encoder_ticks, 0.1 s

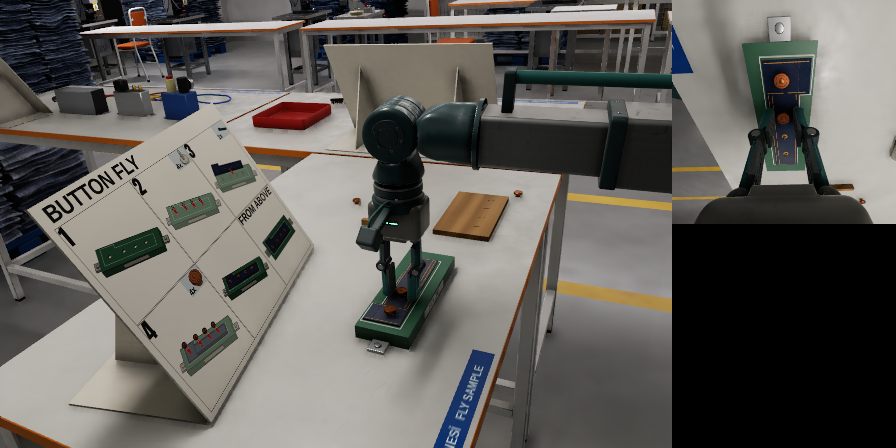R joints -23 92 113 113 0 -92 -86, 683 263 41, 0 0 -100, 95 31 0, 24. Torso joints 605. Base. Camera 262 778 468, 65 -62 -44, -71 -70 -8
1791,3094,113,113,2049,1001,1073,24,605,0,0,2048

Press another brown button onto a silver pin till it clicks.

1791,3095,113,113,2049,1001,1073,26,605,0,0,2048
